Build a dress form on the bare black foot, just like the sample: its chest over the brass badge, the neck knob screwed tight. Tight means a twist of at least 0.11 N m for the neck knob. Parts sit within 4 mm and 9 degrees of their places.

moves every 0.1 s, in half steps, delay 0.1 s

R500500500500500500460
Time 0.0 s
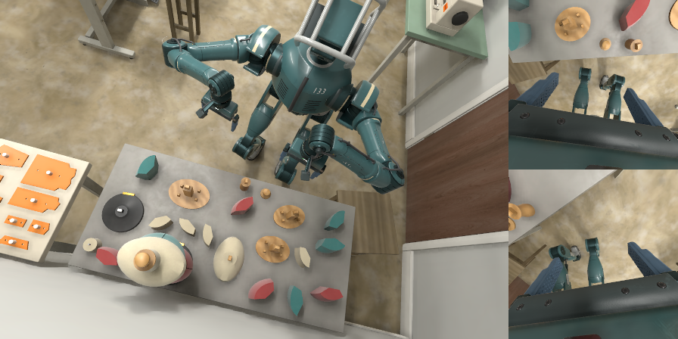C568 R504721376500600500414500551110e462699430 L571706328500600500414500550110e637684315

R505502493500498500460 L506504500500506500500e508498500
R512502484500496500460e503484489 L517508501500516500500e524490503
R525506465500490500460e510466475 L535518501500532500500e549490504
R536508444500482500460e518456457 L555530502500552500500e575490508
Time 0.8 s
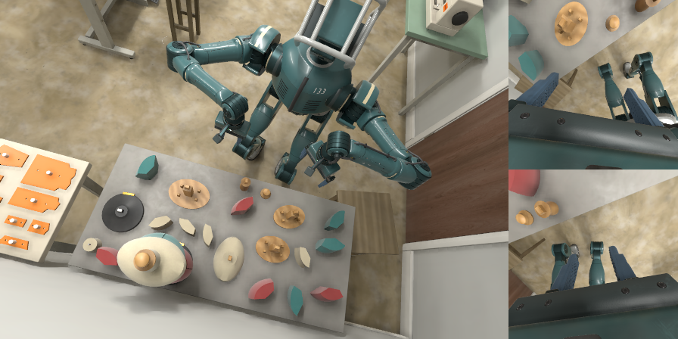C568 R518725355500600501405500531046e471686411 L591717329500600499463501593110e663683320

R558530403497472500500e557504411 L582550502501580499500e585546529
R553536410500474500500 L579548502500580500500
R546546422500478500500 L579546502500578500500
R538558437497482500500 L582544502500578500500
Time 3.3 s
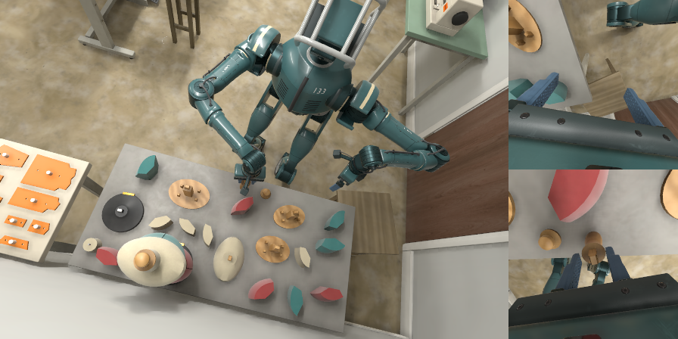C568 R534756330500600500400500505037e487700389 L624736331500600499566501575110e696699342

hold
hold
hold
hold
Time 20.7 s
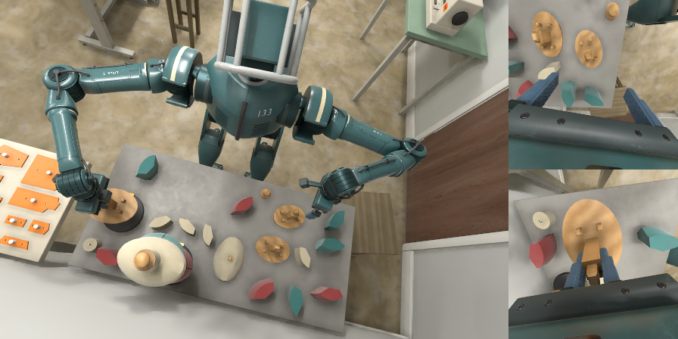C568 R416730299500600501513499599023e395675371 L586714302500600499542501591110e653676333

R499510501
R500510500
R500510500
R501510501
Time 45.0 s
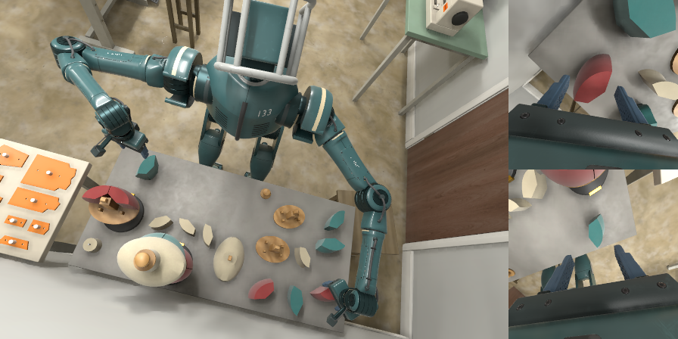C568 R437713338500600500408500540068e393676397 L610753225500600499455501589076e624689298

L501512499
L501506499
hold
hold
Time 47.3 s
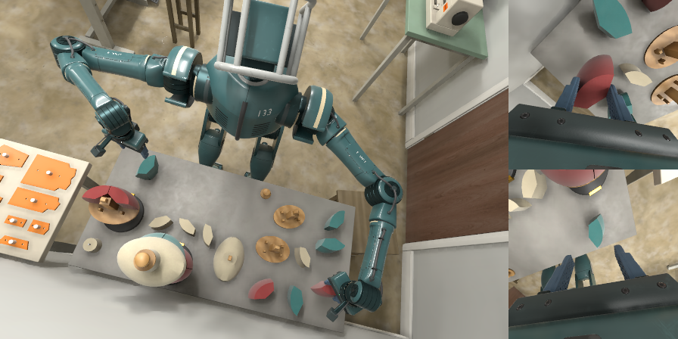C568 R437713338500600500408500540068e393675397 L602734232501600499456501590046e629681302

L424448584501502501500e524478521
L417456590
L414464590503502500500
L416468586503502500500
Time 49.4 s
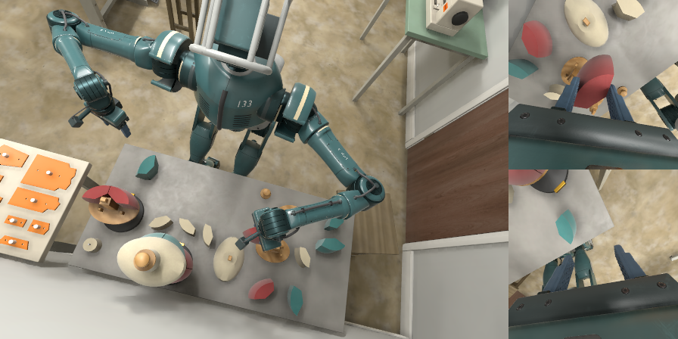C568 R419713360500600500415500553068e383676425 L536715275500600500472500596046e606673298

B492476465
B494482474
L501502499 B497490484
B499496493
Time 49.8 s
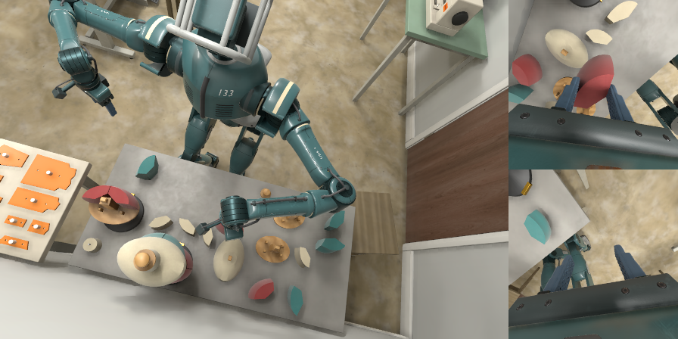C568 R406713379500600500421500562068e378676447 L513715281500600500483500599046e586673296

B500494492
B501487483
B502479471
B501473462
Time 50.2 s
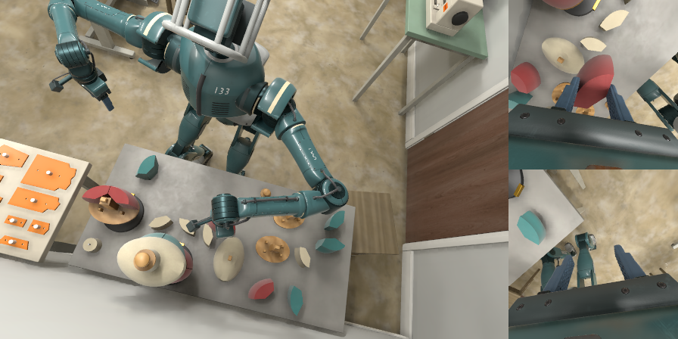C568 R402713385500600500424500565068e376676457 L504715283500600500487500599046e574673295

B501470457
B501469456
B501469457
B501472460
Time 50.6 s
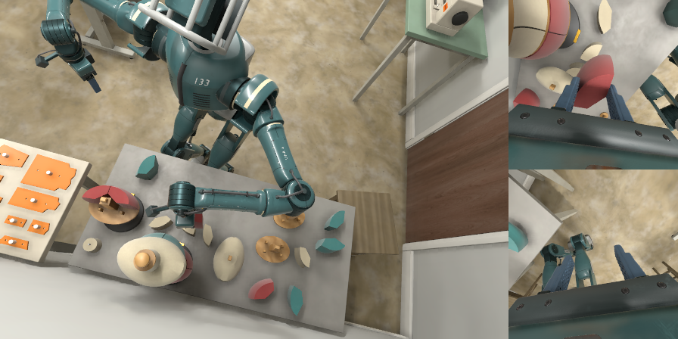C568 R388713405500600500433500574068e372676480 L476715290500600500500500600046e547673293

B501477467
B501483476
B501491488
hold
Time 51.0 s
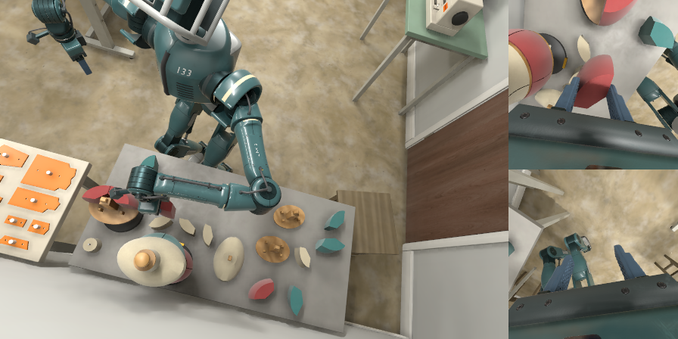C568 R380714421500600500440500580068e371676494 L458715298500600500509500600046e532673294

hold
hold
hold
hold
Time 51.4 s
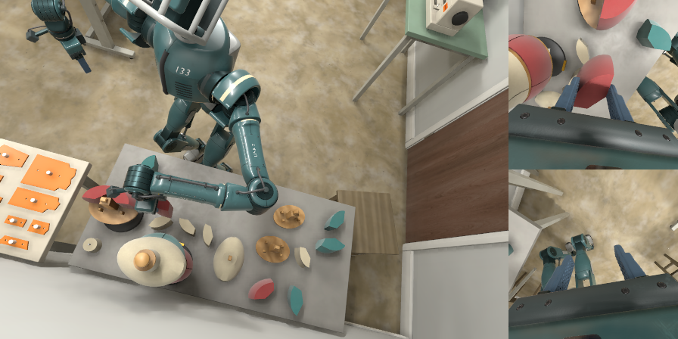C568 R381713420500600500440500580068e371676493 L458715298500600500509500600046e532673294

L492490494
L481478488
L460458476500502500500
L440446465
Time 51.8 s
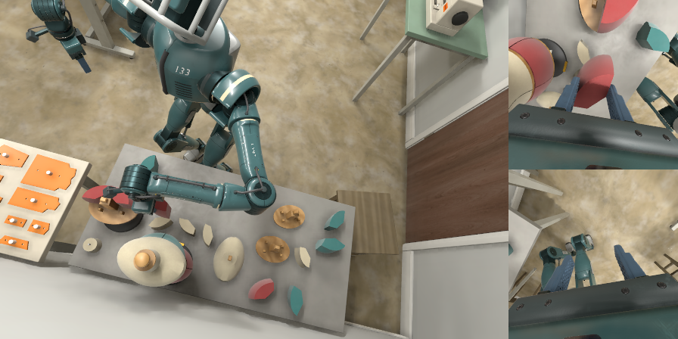C568 R380713420500600500440500580068e371676494 L456713296500600500509500600046e530672293

L419448460
L403462460
L393480467
L390496475e392480524
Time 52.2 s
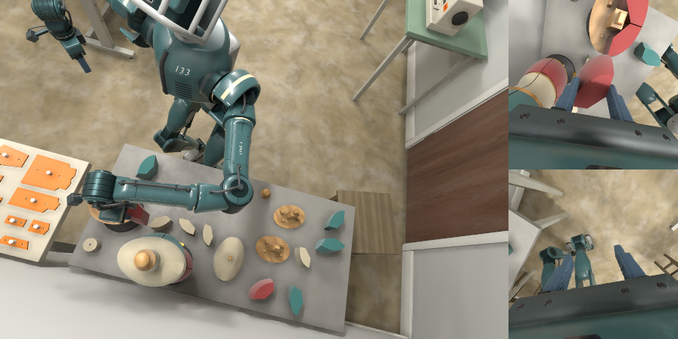C568 R380713420500600500440500580068e371676494 L437702287500600501510499599046e506667294

L385514485499502501500
L386528495
L396540507
L410546516497502503500
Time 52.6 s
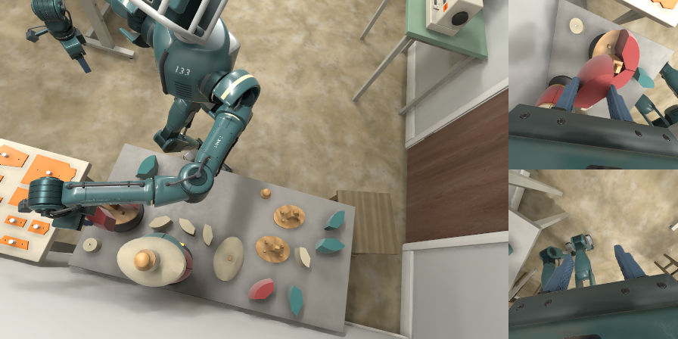C568 R380713420500600500440500580068e371676493 L412705285501600501511499599046e481666302

L438552526
L468554531499502501500
L497548530
L514540528
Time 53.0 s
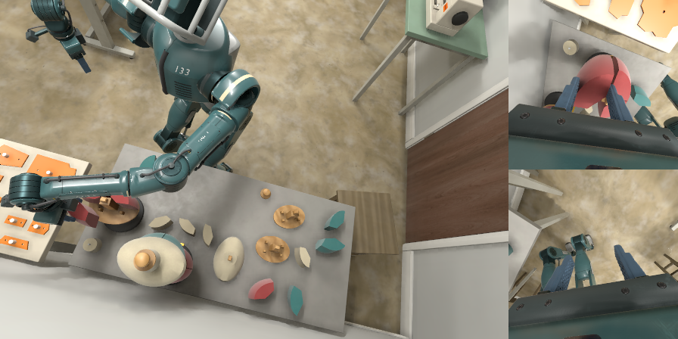C568 R380713420500600500440500580068e371676494 L401715290500600500512500599046e474671306

L519528521
L515518514
L508510506
hold
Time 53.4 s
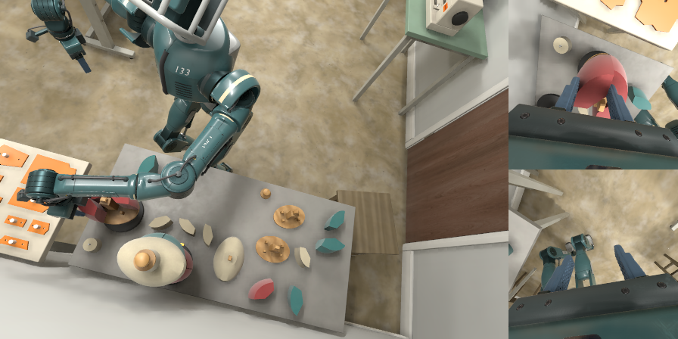C568 R380713420500600500440500580068e371676494 L404721295500600500513500599046e479675302

hold
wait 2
L500502500
L500506500e497494500
L500510500
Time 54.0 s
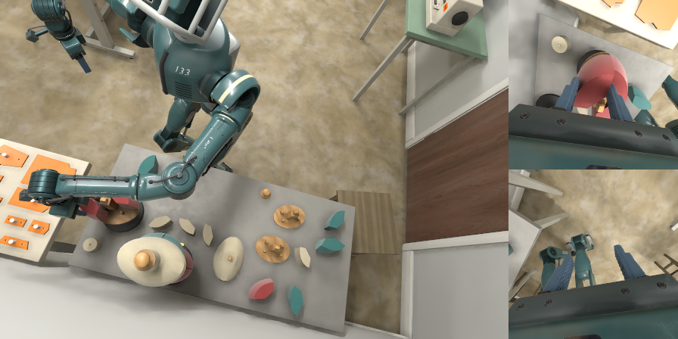C568 R380713420500600500440500580068e371676494 L404722295500600500513500599046e479675302

L499510499
L500512500
L500510500
L500512500
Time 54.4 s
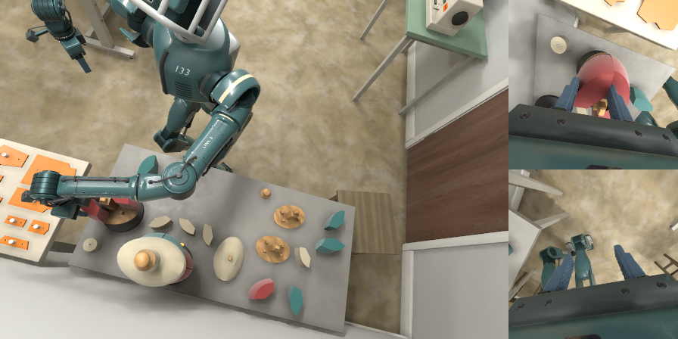C568 R380713420500600500440500580068e371676494 L404724294500600500513500599046e479675302

hold
L500504500
L500502500500500500517
hold
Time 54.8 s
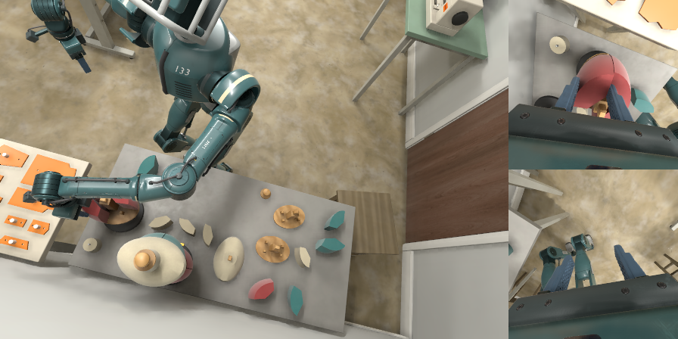C568 R380713420500600500440500580068e371676494 L404726294500600500513500599046e479676302

hold
hold
hold
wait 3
L501486499
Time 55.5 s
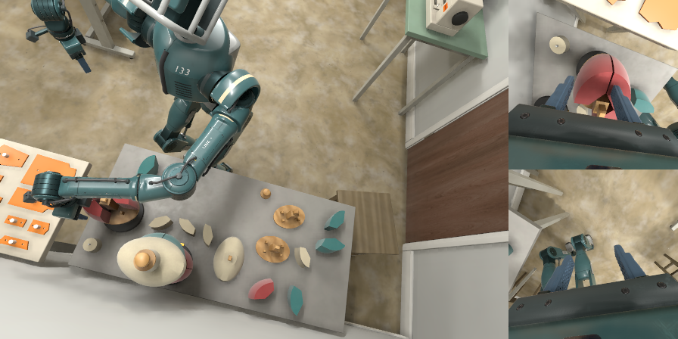C568 R380713420500600500440500580068e371676494 L404726294500600500513500599063e479676302

L504472499500498500514
L516462499500492500500
L531462502500482500500
L561466499500466500500
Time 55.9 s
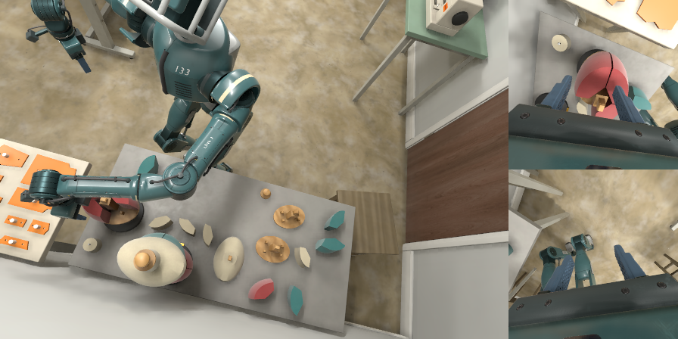C568 R380713420500600500440500580068e371676494 L407720294500600500508500600077e483673301

L589474498501450499500
L609488493501438499500e603494465
L621500491501430499500e618498470
L627508492501428499500
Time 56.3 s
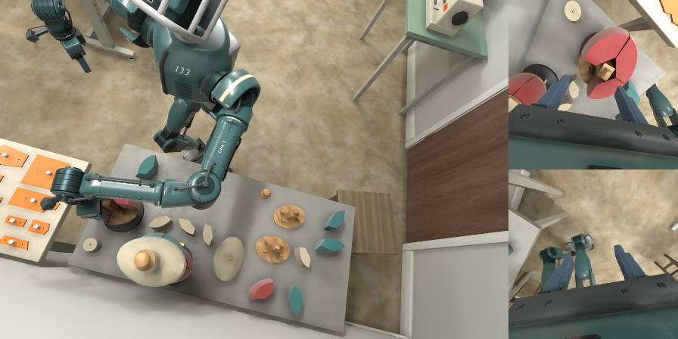C568 R380714420500600500440500580068e371676494 L427715294500600500469500595077e505672294

L628512493501428499500
L625516490501430499500
L624518486501430499500
L624520480501428499500
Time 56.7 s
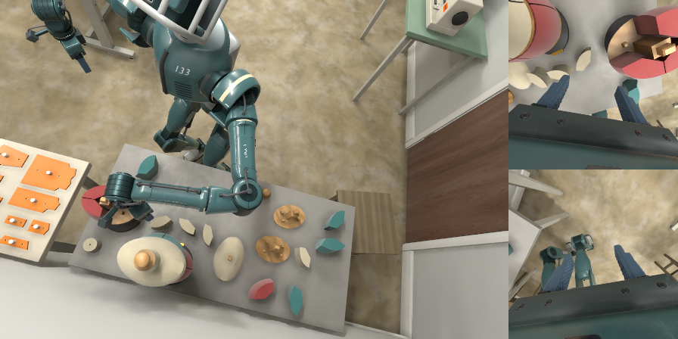C568 R380713420500600500440500580068e371676494 L451717292500600500430500571077e525674293

L623520476501428499500
L622520469501426499500
L614522460501428499500
L607524445500428500500
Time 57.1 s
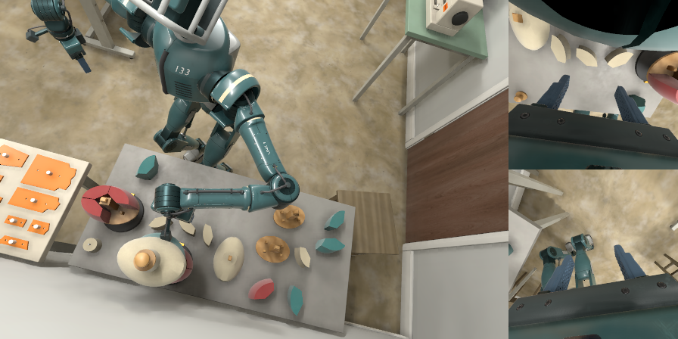C568 R380713420500600500440500580068e371676494 L478722287500600500403500524077e551677300

L602524434499428499500
L598524423500428497500
L590524417501430499500
L587522414500428500500
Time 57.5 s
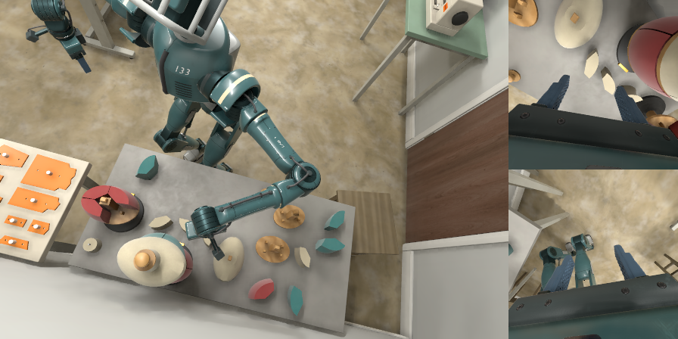C568 R380713420500600500440500580068e371676494 L500727274500600500405500470077e566679309

L587522414499430499500
L589522413499430499500
L590524414499430499500
L589524413497428500500
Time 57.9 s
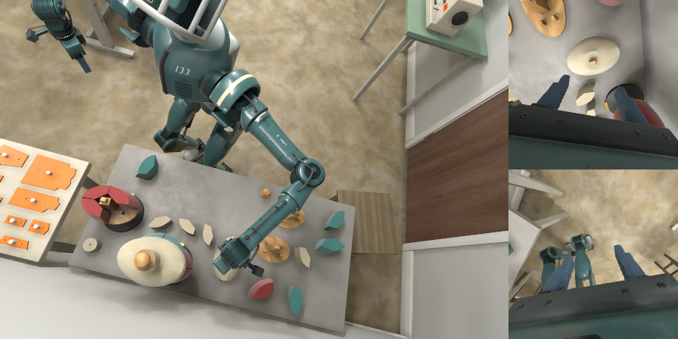C568 R380713420500600500440500580068e371676494 L522733253500600501439501421077e569679311

L587526414500428500500
L578532422500436500500
Re500502500 L569538430499444499500e462502472
L548544449499460499500
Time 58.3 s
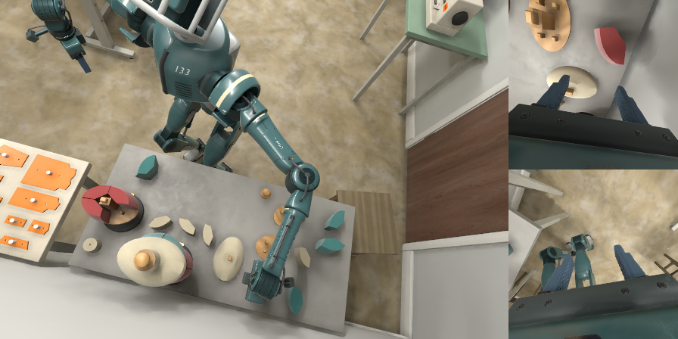C568 R380713420500600500440500580068e371676494 L539738238499600502481501402077e564680308

L529546466497474500500
L512544484497488500500
L503530495
L499516499499500499500
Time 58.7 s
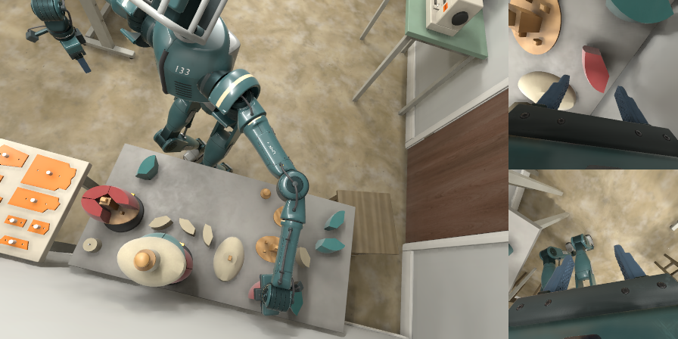C568 R380713420500600500440500580068e371676494 L547748230499600501503501400077e558682303

hold
L500500500
hold
hold
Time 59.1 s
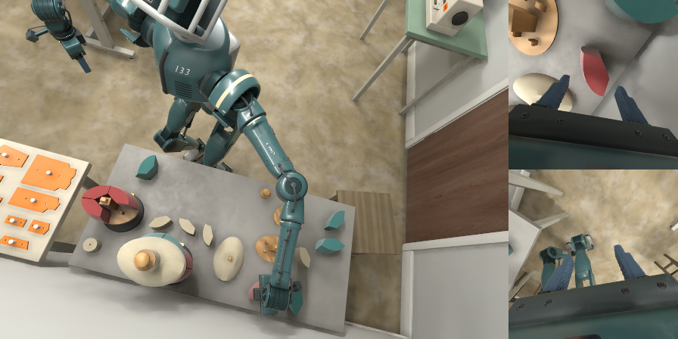C568 R380713420500600500440500580068e371676494 L547750230500600500504500400077e558683303

hold
L499508499
L500518497
L500526497
L500526497
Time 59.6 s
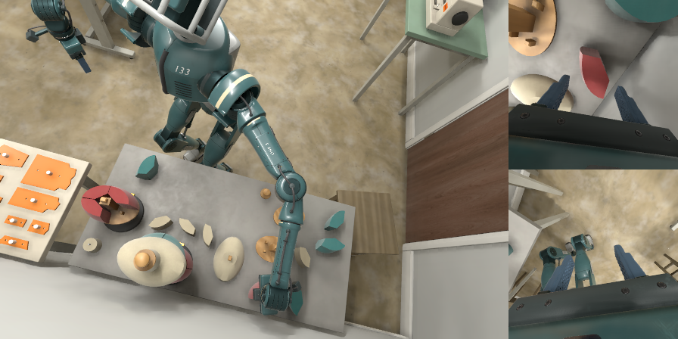C568 R380713420500600500440500580068e371676494 L547752229500600500504500400077e557683303

L499518499
L500512500
hold
hold
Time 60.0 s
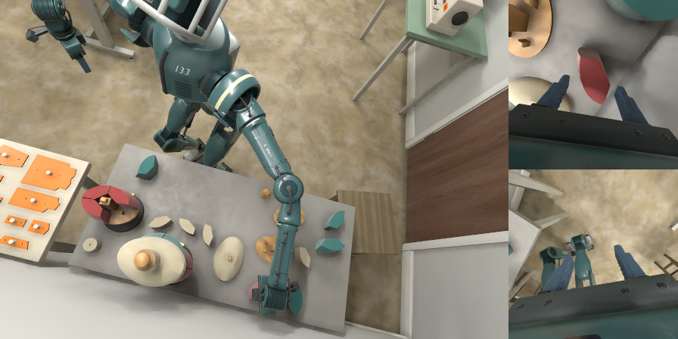C568 R380713420500600500440500580068e371676494 L547756229500600500503500400077e556685302

L500500500500500500460
L500500500500500500460
L500500500500500500460
L500500500500500500467
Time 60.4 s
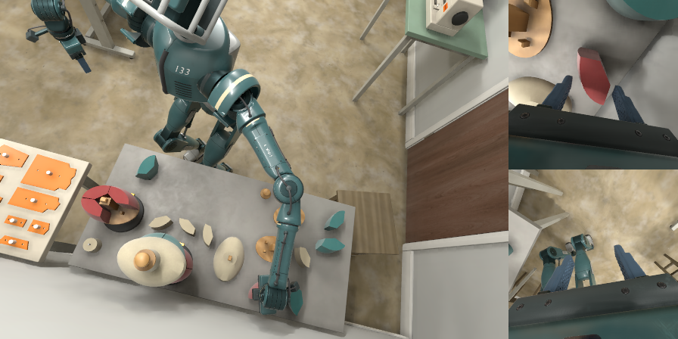C568 R380713420500600500440500580068e371676494 L547756229500600500503500400064e556685302

hold
hold
hold
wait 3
L500486500
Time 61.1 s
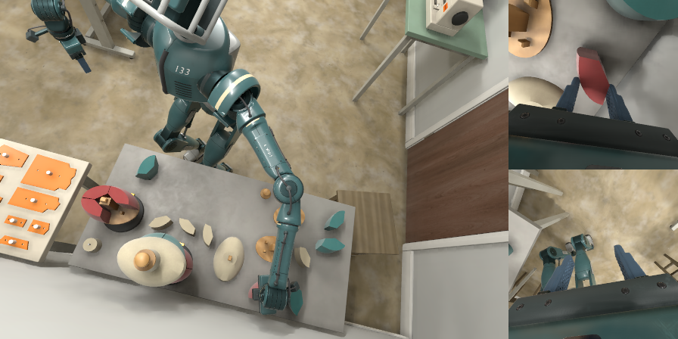C568 R380713420500600500440500580068e371676494 L547756229500600500503500400044e556685302

L500472500
L496458504500504500500
L488450513500514500500
L469440528500530500500
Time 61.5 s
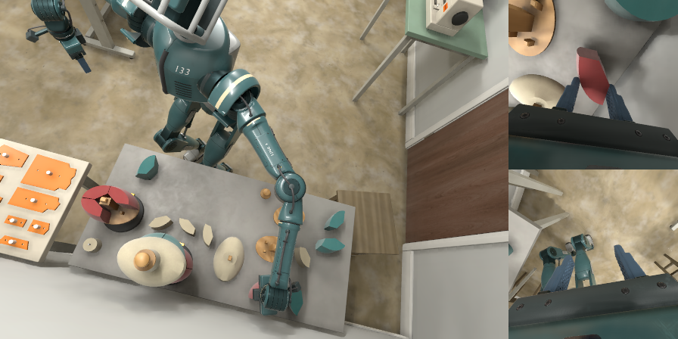C568 R380713420500600500440500580068e371676494 L547751230500600500502500400044e557683303

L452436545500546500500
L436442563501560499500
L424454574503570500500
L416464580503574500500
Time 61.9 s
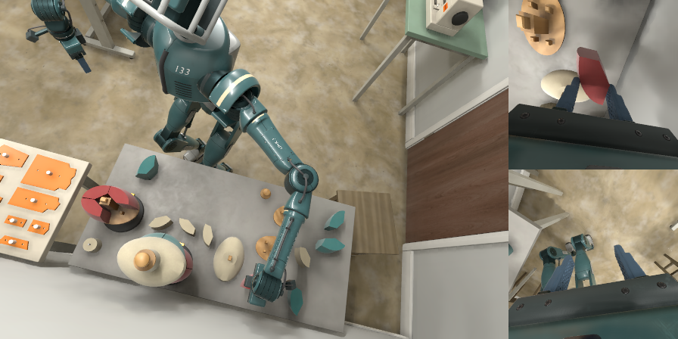C568 R380713420500600500440500580068e371676493 L537738239501600500470500404044e565680309

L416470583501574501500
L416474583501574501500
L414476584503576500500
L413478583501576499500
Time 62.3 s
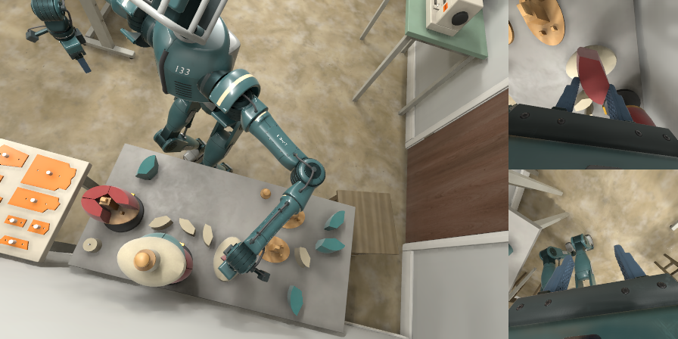C568 R380713420500600500440500580068e371676493 L517730258500600499420500440045e569679312

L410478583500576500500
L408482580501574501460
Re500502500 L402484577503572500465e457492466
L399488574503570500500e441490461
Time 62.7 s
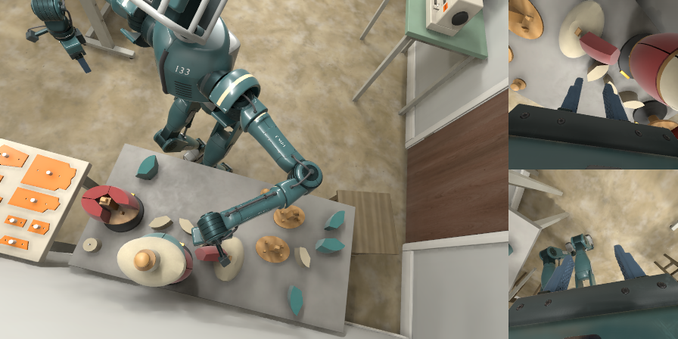C568 R380713420500600500440500580068e371676493 L500726273500600498401500485035e566679309

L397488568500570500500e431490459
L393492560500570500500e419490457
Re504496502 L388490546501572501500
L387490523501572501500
